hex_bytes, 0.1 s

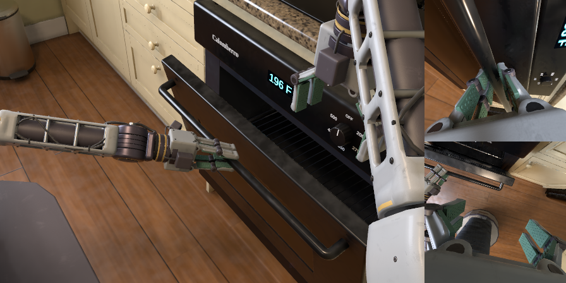R 173 390 464, 0 100 0, 56 0 -83, 112. L 36 721 748, 95 29 12, 27 -95 18, 22. Camera 1339, 0 67 74, 100 0 0

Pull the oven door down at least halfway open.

7FC7FC7FD8008008010027B575A76F7EB803803FFF
